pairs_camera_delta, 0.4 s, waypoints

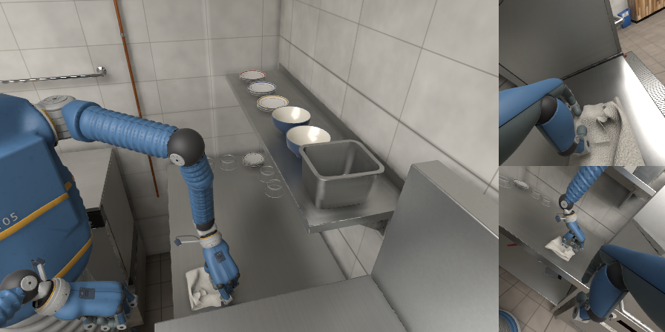R -425 478 965, 0 82 58, 95 -18 26, 13, tips 29 48 176, 31 103 179, 11 70 119, -19 65 107. L -118 515 1263, 0 82 58, -57 -47 67, 13, tips 30 -49 175, 31 -106 177, 11 -70 107, -18 -66 95. Camera 2003, 0 -82 -58

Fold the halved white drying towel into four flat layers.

R: position x=+0 y=+0 z=+0 grip=+1 thumb thumb_x=+0 thumb_y=+0 thumb_z=+0 index index_x=+0 index_y=+0 index_z=+0 middle middle_x=+0 middle_y=+0 middle_z=+0 ring ring_x=+0 ring_y=+0 ring_z=-1 | L: position x=+13 y=-25 z=-15 rotation rx=+0.0 ry=+1.0 rz=+1.2 grip=+7 thumb thumb_x=+0 thumb_y=+7 thumb_z=+1 index index_x=+0 index_y=-1 index_z=+2 middle middle_x=+0 middle_y=-1 middle_z=+13 ring ring_x=+0 ring_y=+1 ring_z=+12
